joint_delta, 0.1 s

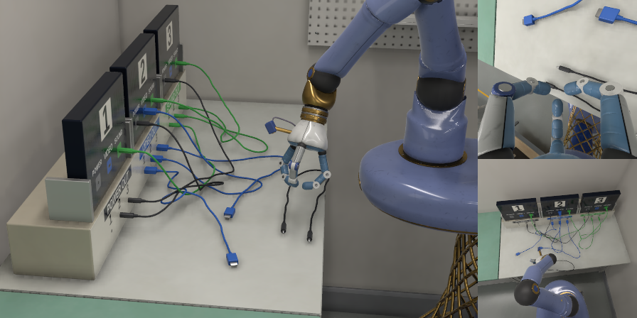R joints -76 32 -68 143 91 51 43, 375 183 897, 19 44 -88, -24 -85 -48, 24, tips 0 -20 132, 17 10 132, -17 10 132. Torso joints 524. Base. Camera 338 1647 1645, 10 -90 -42, -99 -12 1

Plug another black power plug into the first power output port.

R563531550504496568399499t500500500i500500500m500500500 B500500500
